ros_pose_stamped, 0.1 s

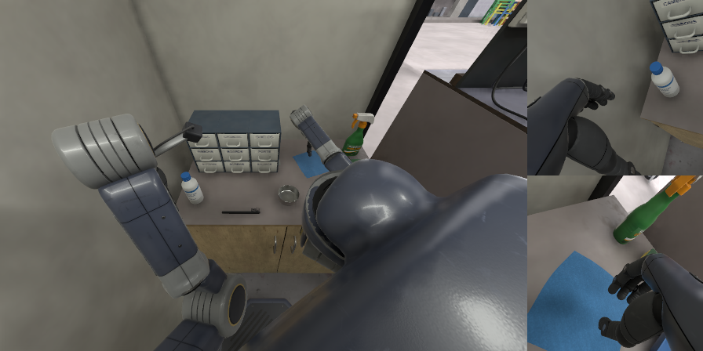R 363 -673 70, -3 2 -100, -43 -90 -1, 33, tips 15 23 124, 21 71 125, 4 71 125, -12 71 122, -27 74 109. L 423 -61 281, 0 0 -100, -100 0 0, 96, tips 15 12 123, 21 -106 124, 4 -106 125, -13 -107 122, -28 -104 102. Head -45 48. Camera 88 -59 614, 47 -47 -75, -71 -71 0
right_pose: {position: {x: 0.3628, y: -0.6729, z: 0.0699}, orientation: {x: -0.975, y: 0.221, z: 0.015, w: 0.007}}
right_gripper: {position: 0.0330}
right_thumb: {thumb_x: 0.0154, thumb_y: 0.0229, thumb_z: 0.1241}
right_index: {index_x: 0.0210, index_y: 0.0709, index_z: 0.1251}
right_middle: {middle_x: 0.0040, middle_y: 0.0708, middle_z: 0.1248}
right_ring: {ring_x: -0.0124, ring_y: 0.0713, ring_z: 0.1218}
right_little: {little_x: -0.0274, little_y: 0.0738, little_z: 0.1091}
left_pose: {position: {x: 0.4230, y: -0.0611, z: 0.2814}, orientation: {x: -0.707, y: 0.707, z: 0.001, w: 0.000}}
left_gripper: {position: 0.0960}
left_thumb: {thumb_x: 0.0150, thumb_y: 0.0120, thumb_z: 0.1231}
left_index: {index_x: 0.0211, index_y: -0.1057, index_z: 0.1242}
left_middle: {middle_x: 0.0040, middle_y: -0.1062, middle_z: 0.1253}
left_ring: {ring_x: -0.0126, ring_y: -0.1069, ring_z: 0.1215}
left_little: {little_x: -0.0282, little_y: -0.1044, little_z: 0.1022}
head: {pan: -0.784, tilt: 0.839}

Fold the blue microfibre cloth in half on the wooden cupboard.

right_pose: {position: {x: 0.3653, y: -0.6794, z: 0.0398}, orientation: {x: -0.975, y: 0.220, z: 0.015, w: 0.007}}
right_gripper: {position: 0.0331}
right_thumb: {thumb_x: 0.0155, thumb_y: 0.0225, thumb_z: 0.1242}
right_index: {index_x: 0.0210, index_y: 0.0711, index_z: 0.1246}
right_middle: {middle_x: 0.0040, middle_y: 0.0710, middle_z: 0.1248}
right_ring: {ring_x: -0.0125, ring_y: 0.0712, ring_z: 0.1218}
right_little: {little_x: -0.0273, little_y: 0.0736, little_z: 0.1091}
left_pose: {position: {x: 0.4234, y: -0.0613, z: 0.2813}, orientation: {x: -0.707, y: 0.707, z: 0.001, w: 0.000}}
